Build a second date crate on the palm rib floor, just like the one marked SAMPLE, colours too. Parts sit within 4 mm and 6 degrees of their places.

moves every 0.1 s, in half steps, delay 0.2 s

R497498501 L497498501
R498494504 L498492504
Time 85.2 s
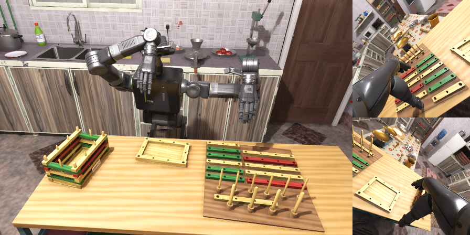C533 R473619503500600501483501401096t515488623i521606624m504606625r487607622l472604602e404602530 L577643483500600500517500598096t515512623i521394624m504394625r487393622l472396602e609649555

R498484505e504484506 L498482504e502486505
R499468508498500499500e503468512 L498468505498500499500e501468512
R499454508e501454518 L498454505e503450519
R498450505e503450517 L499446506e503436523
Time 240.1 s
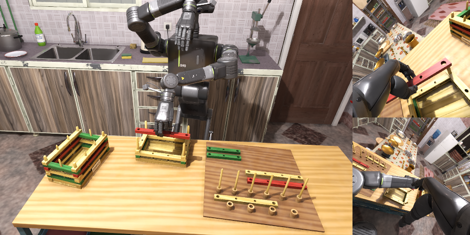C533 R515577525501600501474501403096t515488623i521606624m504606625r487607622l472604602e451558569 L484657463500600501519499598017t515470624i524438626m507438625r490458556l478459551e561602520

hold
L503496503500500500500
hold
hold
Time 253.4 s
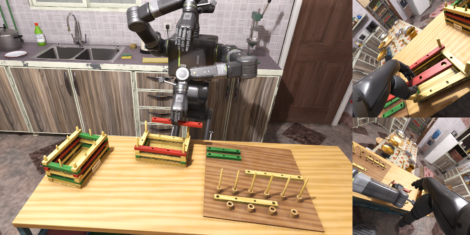C533 R515577525500600501474501403096t515488623i521606624m504606625r487607622l472604602e451558569 L499659492499600501516500599017t515471624i524439626m506438625r490457556l478459551e582600518

L490514509
hold
hold
hold
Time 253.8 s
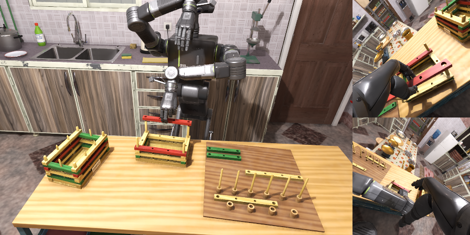C533 R515577525501600501474501403096t515488623i521606624m504606625r487607622l472604602e451558569 L489661497499600501516500599017t515471624i524439626m506438625r490457556l478459551e573602518

hold
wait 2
L502500501
hold
hold
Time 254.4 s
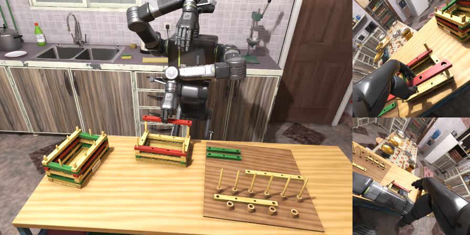C533 R515577525500600501474501403096t515488623i521606624m504606625r487607622l472604602e451558569 L489661497499600501516500599017t515471624i524439626m506438625r490457556l478459551e573602518

hold
L498500504497498501500t502489497
L498504504496498500500
L498506504
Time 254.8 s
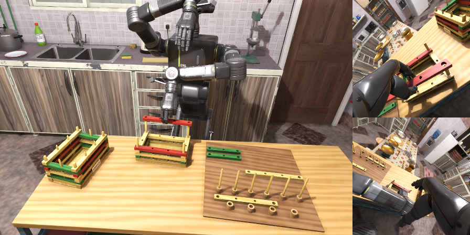C533 R515577525500600501474501403096t515488623i521606624m504606625r487607622l472604602e451558569 L489662497499600501516500599017t515471624i524439626m506438625r490457556l478459551e573602518

L499504502
hold
hold
hold
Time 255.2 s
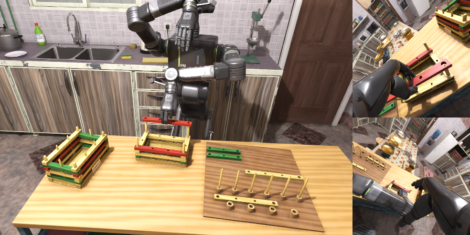C533 R515577525500600501474501403096t515488623i521606624m504606625r487607622l472604602e451558569 L489663497499600499516501599017t515471624i524439626m506438625r490457556l478459551e572603518

hold
L501500503
L501506503
L501512503
hold
L499502502
hold
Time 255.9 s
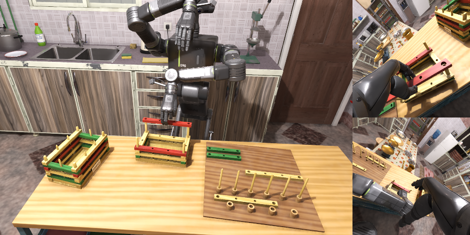C533 R515577525500600501474501403096t515488623i521606624m504606625r487607622l472604602e451558569 L489665497499600499516501599017t515471624i524439626m506438625r490457556l478459551e572604518

hold
hold
L501514503
L499530502e496512500
L499544502e494522499
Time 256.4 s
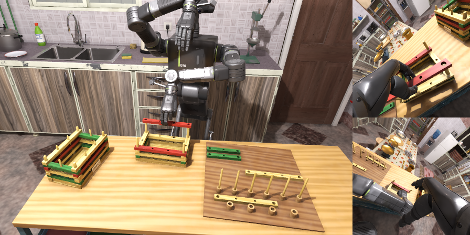C533 R515577525500600501474501403096t515488623i521606624m504606625r487607622l472604602e451558569 L489665497499600499516501599017t515471624i524439626m506438625r490457556l478459551e572604518

L499548502497502501500e496524500
L503554503e498532499
L499540502e493522501
L501536503
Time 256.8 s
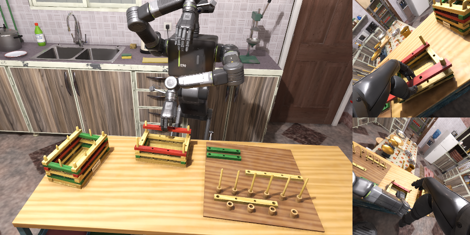C533 R515577525500600501474501403096t515488623i521606624m504606625r487607622l472604602e451558569 L489675497499600498516502599017t515471624i524439626m506438625r490457556l478459551e571608518

L499518502
L501510503
hold
hold
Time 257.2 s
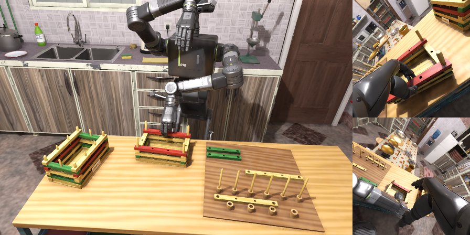C533 R515577525500600501474501403096t515488623i521606624m504606625r487607622l472604602e451558569 L489681497499600498516502599017t515471624i524439626m506438625r490457556l478459551e570612518

Lt501494499i499504499m500502499
Lt500501500i500501500m500501500
Li500499500m500499500
Lt500501500i500498500m500498500
Lt500502500i500497500m500497500
Lt500503500i500497500m500497500
Lt500506500i500492500m500493500r500502504l501501503
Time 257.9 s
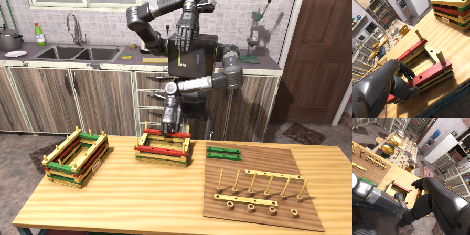C533 R515577525500600501474501403096t515488623i521606624m504606625r487607622l472604602e451558569 L489681497499600498516502599021t515473624i524437626m507436625r490457556l478459551e570612518

Lt500504500
Lt500502500i500495499r500502507l501502506
Lr500500504
L499490502r500500504l500500503
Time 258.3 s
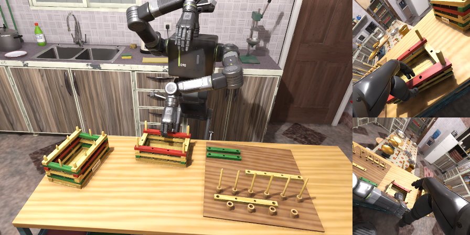C533 R515577525500600501474501403096t515488623i521606624m504606625r487607622l472604602e451558569 L489681497499600498516502599034t515478624i524429626m507429625r490459559l478460554e570612518

L499476502l500500502
L502458501t500498500r500501503l500500502
L504440500t501493499i500502500m500502500r500501501l501500501
L520424494t500499500i500499500m499500500r500501501l501500501e525458498
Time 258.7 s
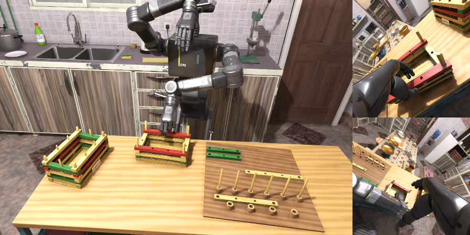C533 R515577525500600501474501403096t515488623i521606624m504606625r487607622l472604602e451558569 L489679497499600498516503599034t515478624i524428625m507429625r490459564l478461558e571611518

L544408485t500496500i500502500m500502500e551446499
L576416472503498499500t500502500m500501500r500500501e578450502
L600442461t500498500i500501500e602466506
L618476456t500502500i500501500e615490512
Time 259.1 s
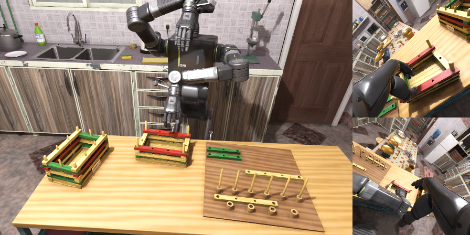C533 R515577525501600501474501403096t515488623i521606624m504606625r487607622l472604602e451558569 L495663495499600498516503599029t515474624i524429625m506430625r490460566l479461559e576604518

L622490456e618496520
L624498457e617502528
L622500458501498498500e604502533
L621508455
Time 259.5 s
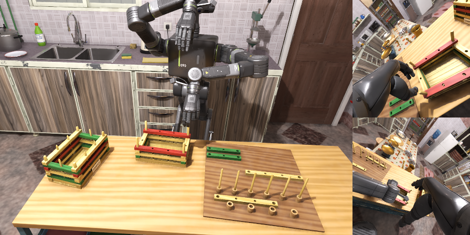C533 R516577525500600501474501403096t515488623i521606624m504606625r487607622l472604602e451558569 L518658486499600499516501599029t515475624i524431625m506431625r490460566l479461559e599599520

L617516453
L611542457503498499500
L599568463e560530533
L577594475
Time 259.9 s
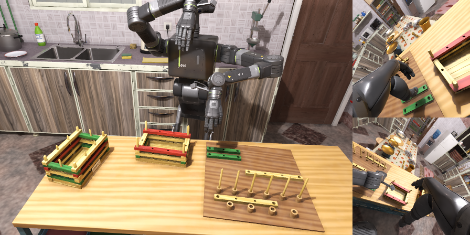C533 R516577525500600501474501403096t515488623i521606624m504606625r487607622l472604602e451558569 L543661476499600499515501599030t515476624i524431625m506431625r490460566l479461559e619601527

L547604483
L525600493
L509572500
L503542503
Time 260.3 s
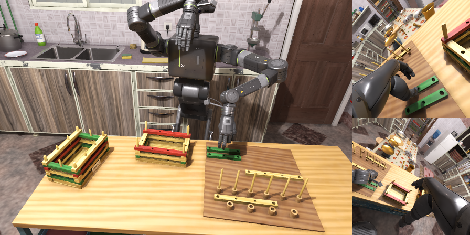C533 R516577525500600501474501403096t515488623i521606624m504606625r487607622l472604602e451558569 L557680471500600501514499599030t515476624i524431625m506431625r490460566l479461559e628609532

hold
L498502504
hold
hold
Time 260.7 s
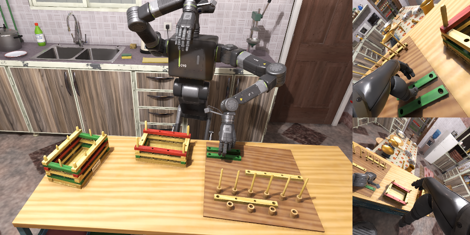C533 R515577525500600501474501403096t515488623i521606624m504606625r487607622l472604602e451558569 L558689471500600500514500599030t515476624i524431625m506431625r490460566l479461559e627614532

hold
L499496502
hold
L499494502
hold
L497496501
hold
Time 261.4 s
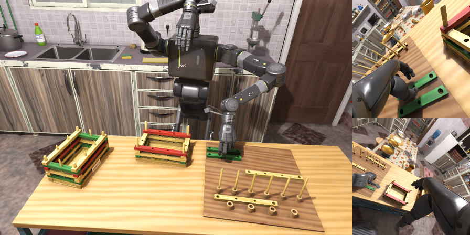C533 R516577525500600501474501403096t515488623i521606624m504606625r487607622l472604602e451558569 L558688471500600500514500599030t515476624i524431625m506431625r490460566l479461559e627614532

hold
L498518504e496504498
L500538504e493512497
L501542503
L499530502
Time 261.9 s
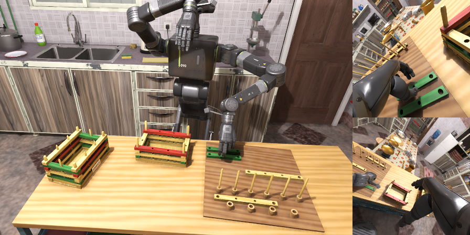C533 R516577525500600501474501403096t515488623i521606624m504606625r487607622l472604602e451558569 L558689471500600500514500599030t515476624i524431625m506431625r490460566l479461559e627614532

L497514501
hold
L499496502
Lt500498500i500502500m500502500
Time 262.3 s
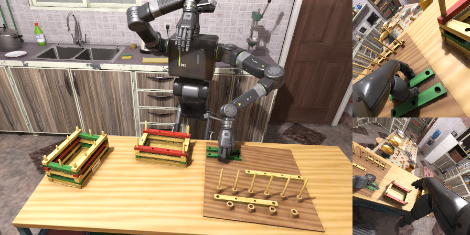C533 R516577525500600501474501403096t515488623i521606624m504606625r487607622l472604602e451558569 L558696471500600501514499599030t515476624i524431625m506431625r490460566l479461559e626617531

Lt500496500i500504500m500504500
Lm500504500
Lt500496500i500504500m500504500
Lt500497500i500504500m500504500
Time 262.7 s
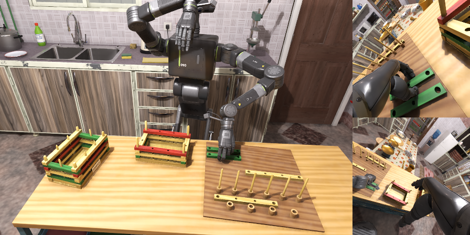C533 R516577525500600501474501403096t515488623i521606624m504606625r487607622l472604602e451558569 L558696471500600500514500599024t515473624i524434625m506433625r490460566l479461559e626617531

Lt500497500i500504500m500504500
Lt500499500i500499500m500501500
Lt500495498i500501499m500501499r500500499l500500499
Lt501490497i499503499m500503498r500500497l500500497
Lt501489497i499505499m500505498
